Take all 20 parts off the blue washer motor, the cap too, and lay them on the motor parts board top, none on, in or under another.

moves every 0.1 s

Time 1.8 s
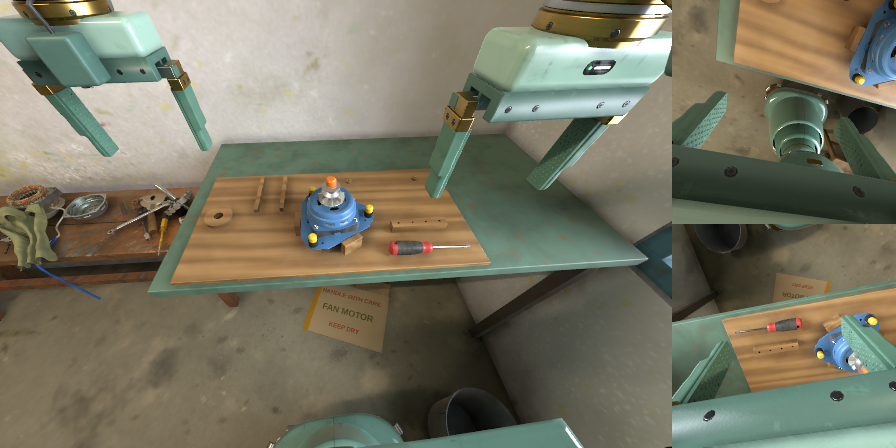C549 R540541299500600500401500489110e608511289 L442541318500600500599500510110e390502269

R500500499 L500499499
R500496499 L500496499e502492497
R500489498e501484492 L500488498e503481492
R500480497501500500500e502473488 L501479497501500500500e505471489
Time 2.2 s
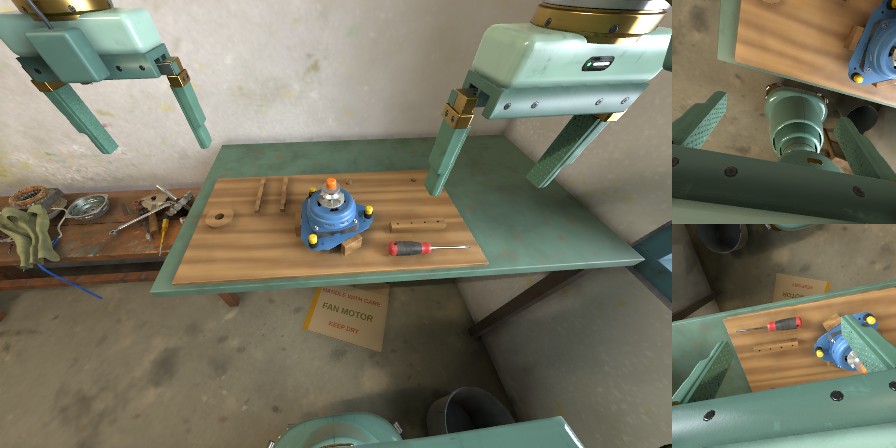C549 R540541300500600500401500489110e608511289 L442541319500600500600500510110e391501269

R500474497e501469487 L500474497e507467489
R500473498e500470488 L500473499e508468490
R500477501e500474491 L500477501e507473493
R500482502e500477492 L500482501e505477495
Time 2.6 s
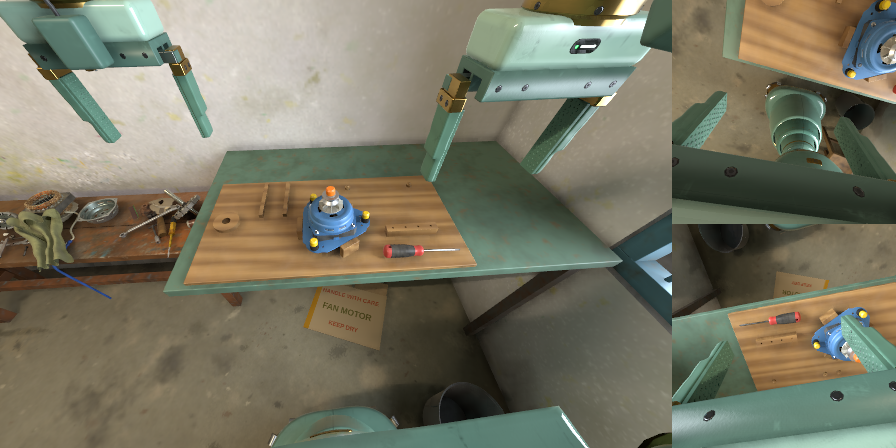C549 R540539303500600501401500489110e607507288 L441539323500600500599500510110e394496269

R500489501499500500500e501481494 L500489501e503482497
L500497501500500500500e502491499
R500499501
hold
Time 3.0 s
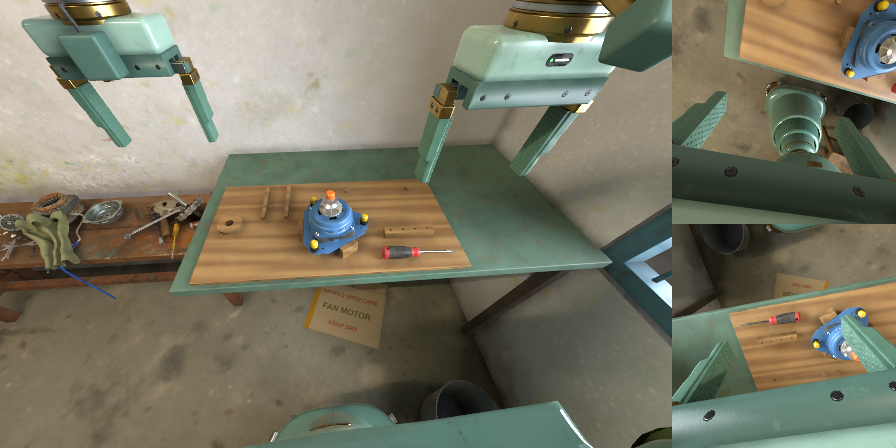C549 R540542306500600500401500489110e607507289 L441542325500600500599500510110e394497270

L500498500500500500500
L500498498
R500499498
B503498499
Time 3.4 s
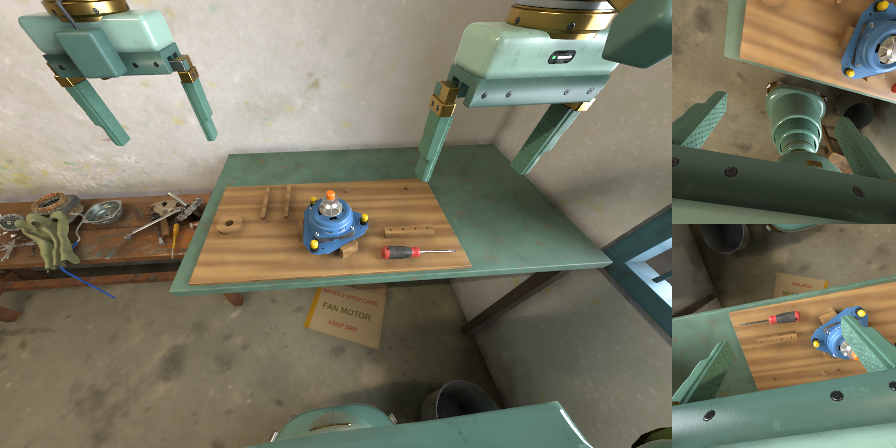C549 R539541306500600500401500489110e607507289 L441542325500600500599500510110e394496270

B507495498
B511492498
B515490497
B518488496
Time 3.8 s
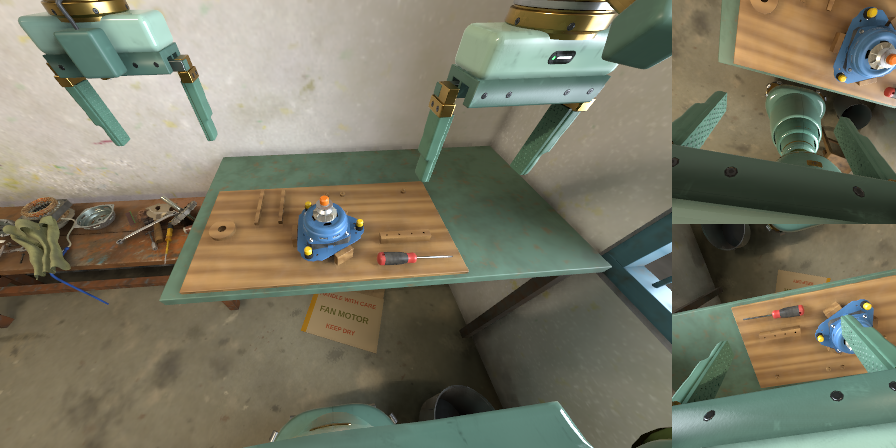C549 R539541306500600500401500489110e606507288 L441542325500600500599500510110e394496269

B520486495
B522484495
L501499500 B524483495
B524483494
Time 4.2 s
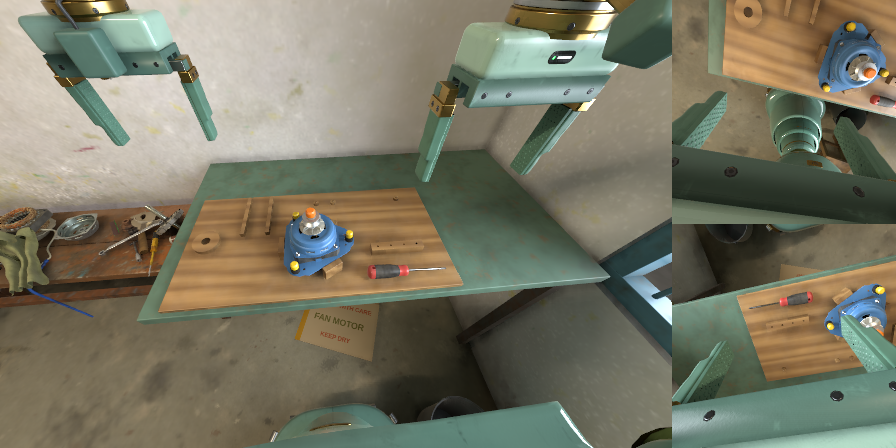C549 R539541306500600500401500489110e606507287 L441542325500600500599500510110e393496268

B524483494
B523484495
B522485495
B520486496
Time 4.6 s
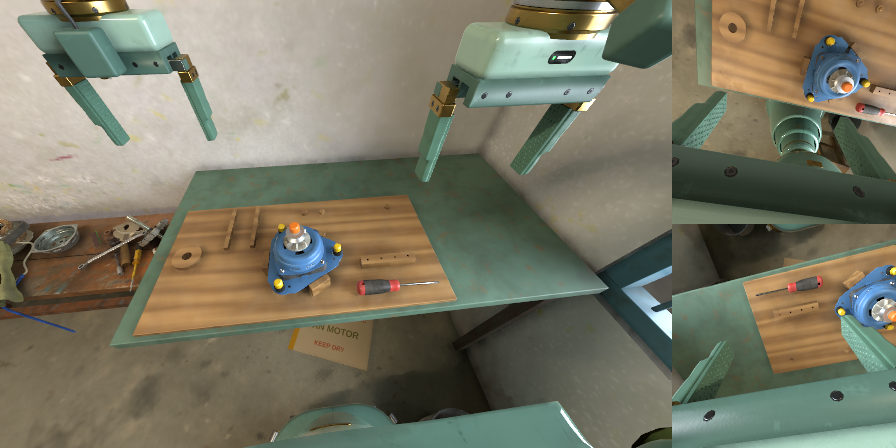C549 R539541306500600500401500489110e606507288 L441542325500600500599500510110e394496269

B516488497
B512491497
B509494498
hold
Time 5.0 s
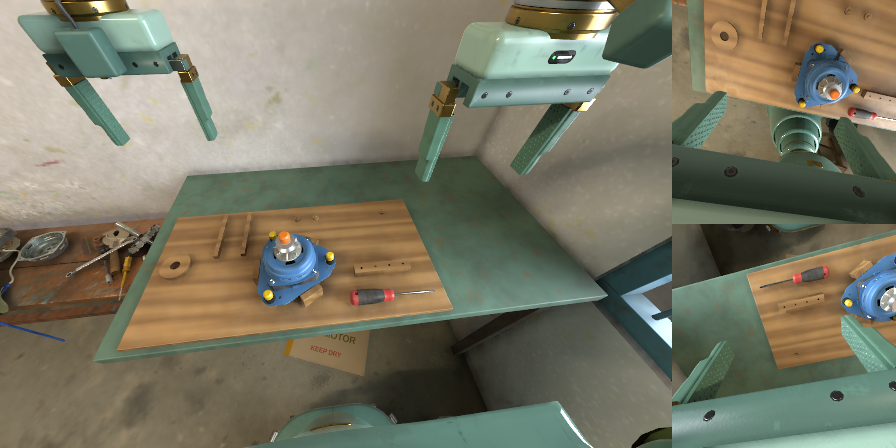C549 R539541306500600500401500489110e607507288 L441542325500600500599500510110e394496270

hold
hold
hold
hold
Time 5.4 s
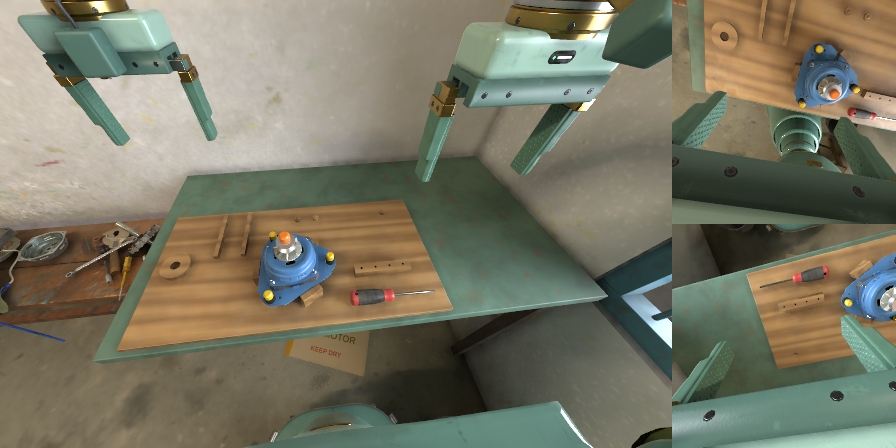C549 R539541306500600500401500489110e607507289 L441542325500600500599500510110e394496270

hold
hold
R500499499500501500460 L501501499500500500460
R499500501500506500460 L506508498500500500460
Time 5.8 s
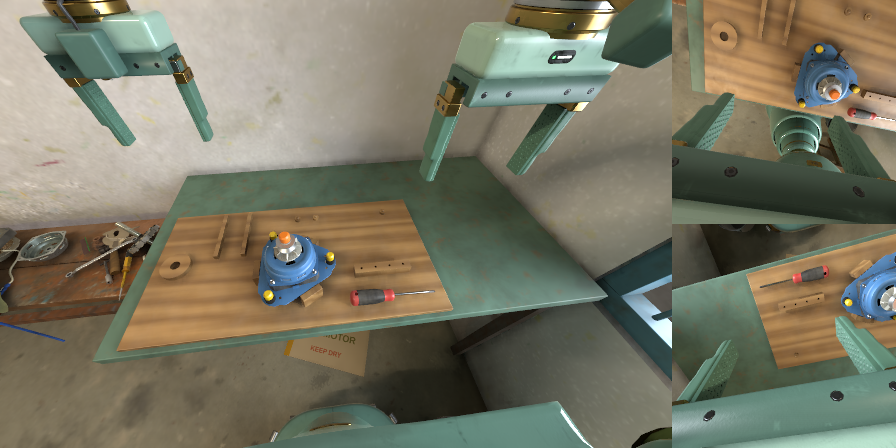C549 R539541306500600500401500490099e607507289 L441542325500600500599500510097e395496270

R497500503500512500460 L513518497500500500460
R494500504500520500463 L522529497500500500469
R492499505500526500500 L528538496
R492499506500530500500 L531542495
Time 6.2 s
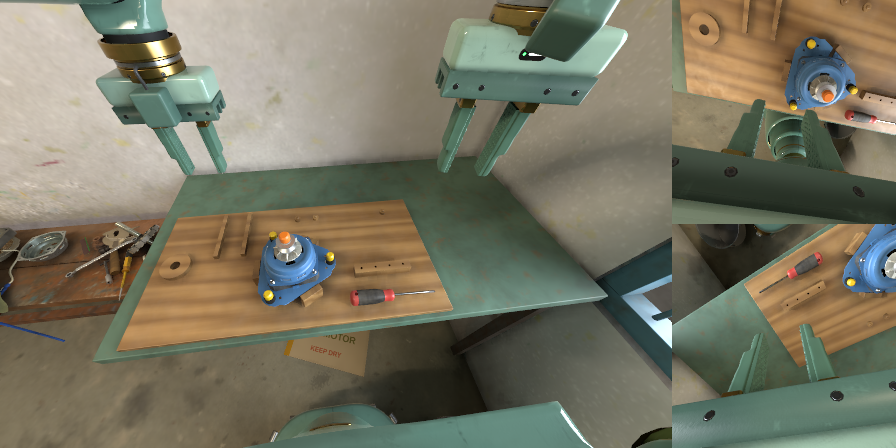C549 R537541308500600500402500517033e605507291 L450554324500600499599500510039e396500275

R492500507500531500500 L532542494
R491500506500531500500 L532542494501500500500
R491499507500531500500 L532544494
R492500507500531500500 L532543495
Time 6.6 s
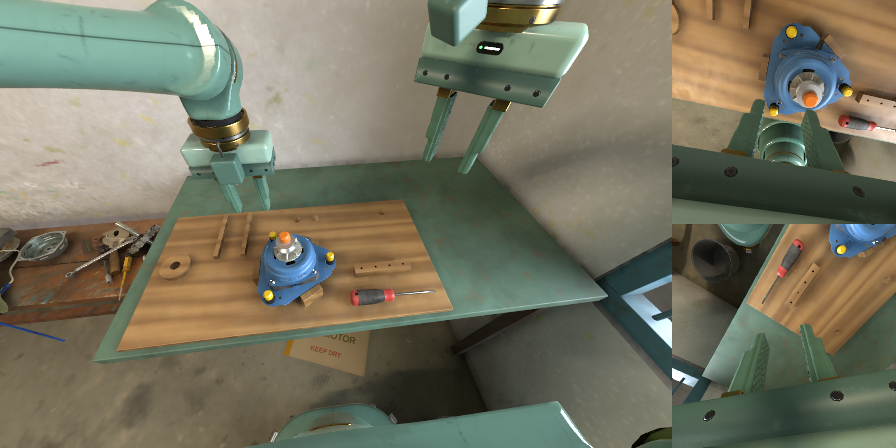C549 R533541311500600500420500560033e601507294 L463572321499600500599501510039e403506283

R492500507501531500500 L530541495
R492499506501531500500 L524532496
R491499506500531500500 L517522497
R491500506500530500500 L508511498501499499500
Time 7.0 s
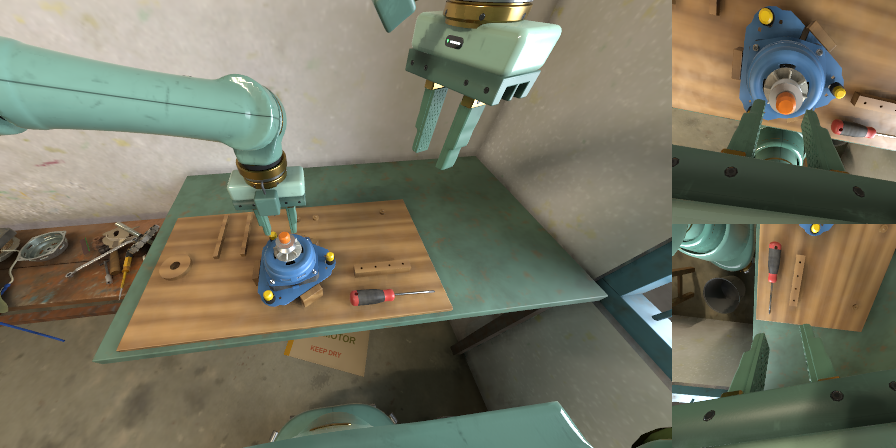C549 R529541314500600500460500592033e597508297 L474587320500600500599500510039e410513290

R492500506500528500500 L503503499
R494499504500522500500 L500500499500500500500
R496499503500515500500
R498500501501508500500
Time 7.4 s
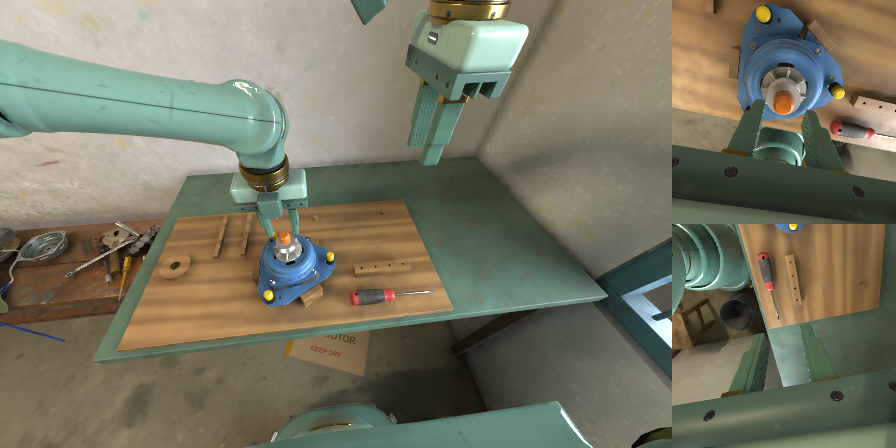C549 R527541316500600500487500599033e594508299 L475587319500600500599500511039e410513290

R499500500 L500499500
R500499499500500500500
R500499499
L500501500
L499506500
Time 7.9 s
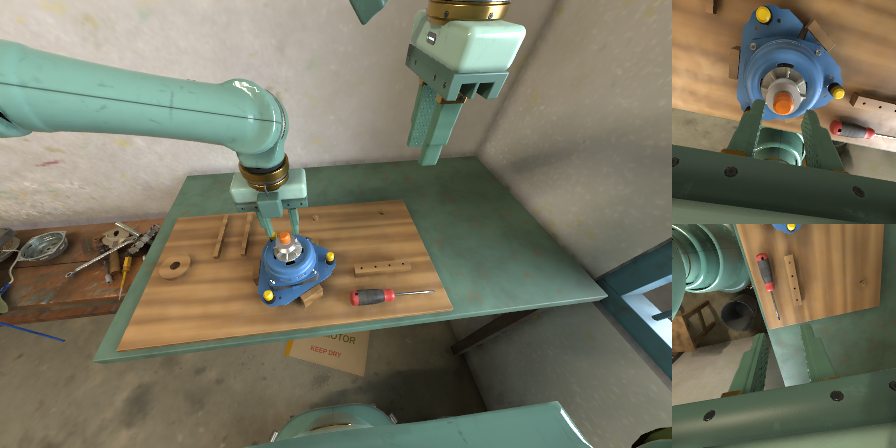C549 R527541316500600500489500599033e594509299 L475587319500600500599500511039e410513290

L499511500
L499512499
L500510499
L500506499
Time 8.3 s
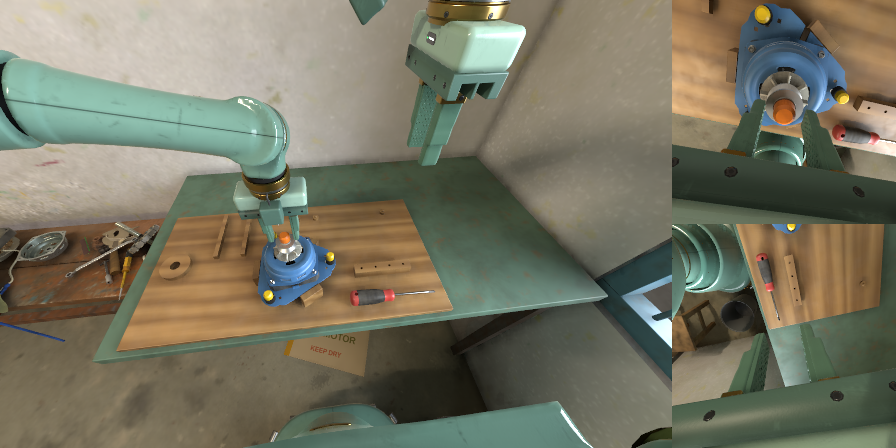C549 R527541316500600500489500599033e594509299 L474592320500600500599500511039e410516291

hold
hold
L500499500500500500462
hold
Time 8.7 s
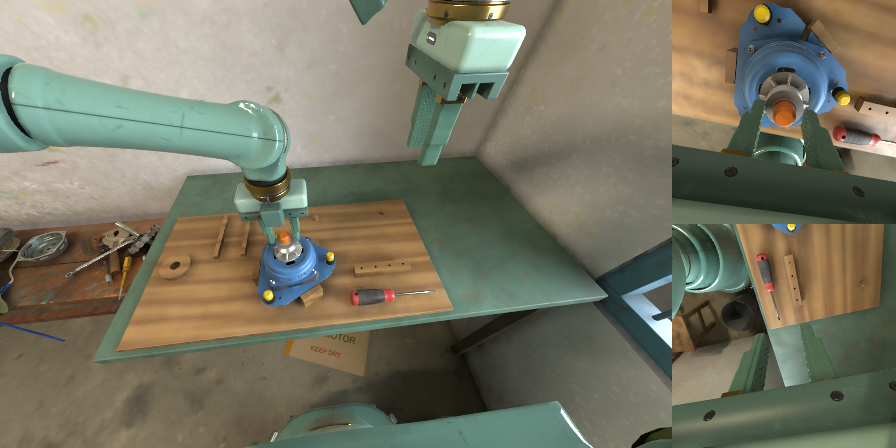C549 R527541316500600500489500599033e594509299 L474593320500600500599500511039e410516291

hold
hold
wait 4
L500493499
L500486499
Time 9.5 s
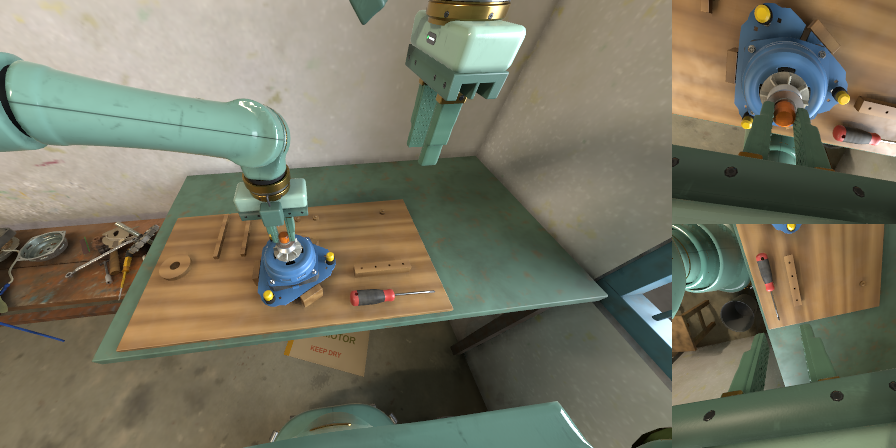C549 R527541316500600500489500599033e594508298 L474591319500600500599500511021e410516291

L500476500
L498473498
L492478494
L483485490
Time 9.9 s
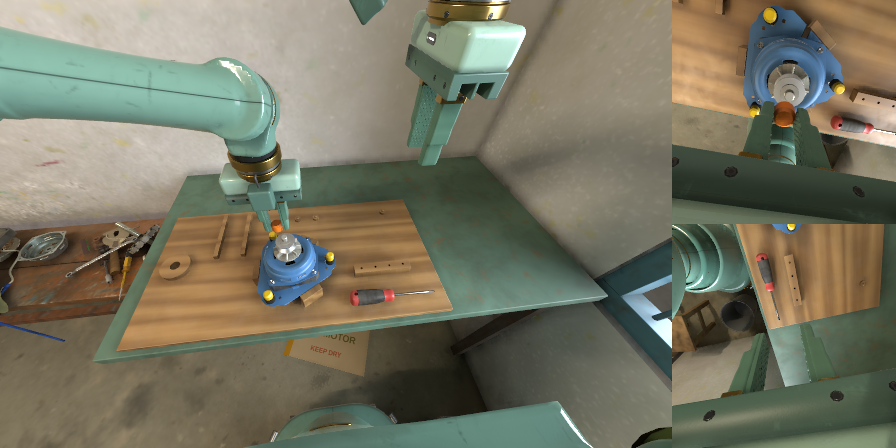C549 R527541316500600500489500599033e594509299 L472582318500600500599500511021e408510288

L469494482500500500500
L459503476
L455513474
R498500500 L456520474
